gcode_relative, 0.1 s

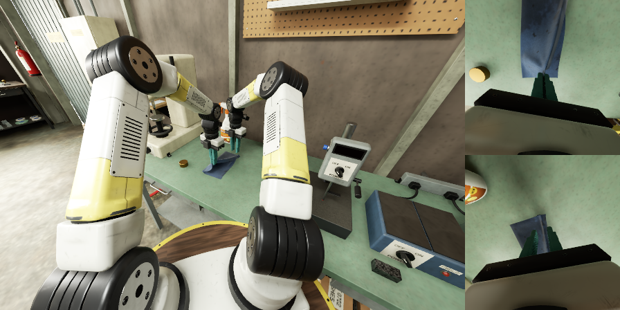R 698 -230 68, 0 0 -100, -78 -62 0, 24. L 594 -90 83, 0 0 -100, -78 -62 0, 3. Camera -49 -23 569, 79 -20 -57, -25 -97 0

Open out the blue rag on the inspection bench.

T1 G91 G1 X-3.9 Y3.6 Z-8.0
T2 G91 G1 X0.0 Y0.0 Z0.0 A0.0 B0.0 C0.0 S5.9
